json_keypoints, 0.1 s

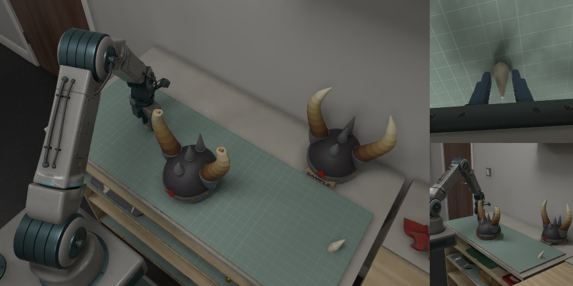R 549 221 44, 1 0 -100, -11 -99 -1, 32. Base. Camera 9 -441 1042, 49 34 -80, 59 -80 2
{"arm": {"points": [547.9, 220.6, 164.0, 551.7, 247.1, 44.1, 545.7, 195.1, 43.8]}, "base": [0.0, 0.0, 0.000]}

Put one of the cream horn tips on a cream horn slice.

{"arm": {"points": [548.7, 221.3, 152.8, 551.9, 246.0, 32.8, 546.3, 197.0, 32.7]}}
